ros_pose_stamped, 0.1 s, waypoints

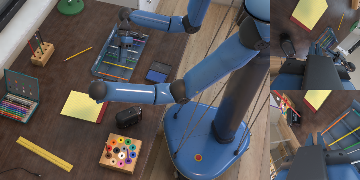R 474 -188 148, 22 58 -78, 47 -77 -44, 17. L 597 29 209, -2 -56 -83, 11 -83 55, 6. Base. Camera 564 850 1357, -8 -57 -82, -98 18 -2
right_pose: {position: {x: 0.4738, y: -0.1876, z: 0.1485}, orientation: {x: -0.922, y: -0.200, z: -0.182, w: 0.278}}
right_gripper: {position: 0.0170}
left_pose: {position: {x: 0.5970, y: 0.0292, z: 0.2092}, orientation: {x: 0.955, y: 0.048, z: -0.026, w: 0.291}}
left_gripper: {position: 0.0056}
base: {forward: 0.0000, left: 0.0000, turn_left: 0.000}

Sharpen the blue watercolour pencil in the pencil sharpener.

right_pose: {position: {x: 0.4316, y: -0.3075, z: 0.1129}, orientation: {x: -0.984, y: 0.053, z: -0.118, w: 0.119}}
left_pose: {position: {x: 0.6132, y: 0.0786, z: 0.2429}, orientation: {x: 0.966, y: 0.179, z: 0.151, w: 0.108}}
left_gripper: {position: 0.0000}
base: {forward: 0.0006, left: 0.0005, turn_left: 0.001}
